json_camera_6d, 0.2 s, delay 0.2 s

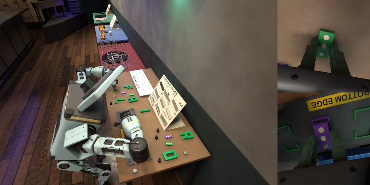R -71 325 1175, 9 77 63, -27 -59 76, 23. L -264 -33 1663, 1 79 62, -16 -61 78, 23. Base. Camera 1018, -2 -78 -62
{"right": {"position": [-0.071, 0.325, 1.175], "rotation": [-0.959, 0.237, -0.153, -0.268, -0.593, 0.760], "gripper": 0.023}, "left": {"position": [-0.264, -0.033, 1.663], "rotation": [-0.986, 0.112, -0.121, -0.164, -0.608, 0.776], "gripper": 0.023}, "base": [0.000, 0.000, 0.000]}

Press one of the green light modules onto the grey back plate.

{"right": {"position": [-0.073, 0.330, 1.178], "rotation": [-0.959, 0.238, -0.152, -0.268, -0.594, 0.759], "gripper": 0.000}, "left": {"position": [-0.264, -0.032, 1.664], "rotation": [-0.986, 0.112, -0.121, -0.164, -0.608, 0.776], "gripper": 0.000}, "base": [0.000, 0.000, 0.000]}
